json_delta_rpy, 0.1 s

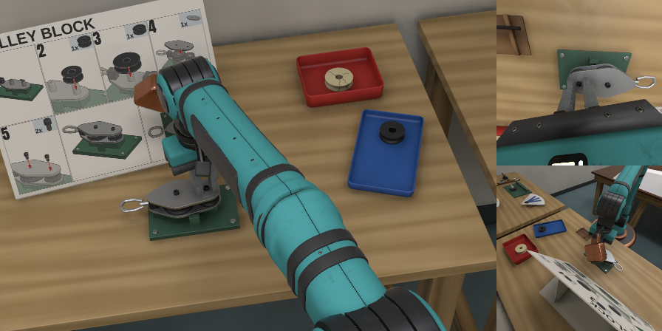R 534 -527 913, 0 0 -100, 76 65 -1, 15. Base. Camera 154 231 1877, 25 -63 -74, -95 -30 -6

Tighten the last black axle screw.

{"arm": {"rotation": {"roll": -0.1, "pitch": 0.0, "yaw": 11.5}}}
